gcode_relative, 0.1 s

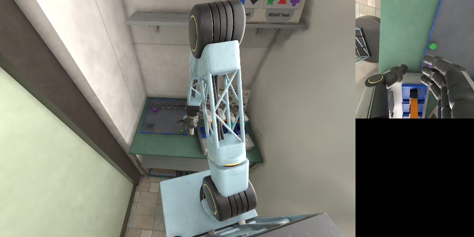R 537 -25 133, 2 0 -100, 99 -10 2, 33, tips 0 -29 175, 30 28 178, 0 27 178, -30 27 178. Base. Camera 16 186 952, 62 -14 -77, -22 -98 0

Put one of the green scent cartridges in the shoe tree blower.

G91 G1 X17.2 Y8.6 Z-11.6 A0.0 B0.0 C0.0 S33.8
